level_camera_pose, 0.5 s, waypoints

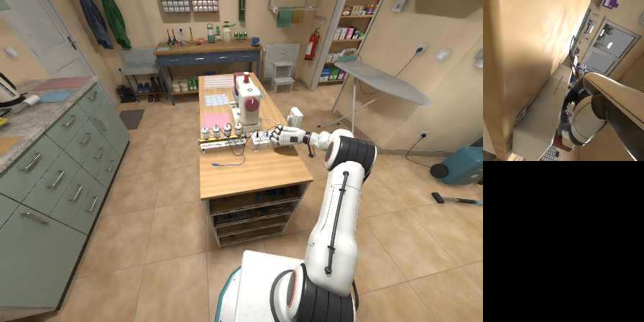R 212 615 810, -35 25 90, -94 -3 -35, 0, tips 20 53 154, 26 78 158, 9 64 89, -14 61 80, -32 60 72. Camera 686, 0 74 68, 100 0 0
R553654452465525590406497465000t500500500i500500500m500500500r500500500l500500500

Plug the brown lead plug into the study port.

R553656452465525590406497465000t506519490i504479486l501500500
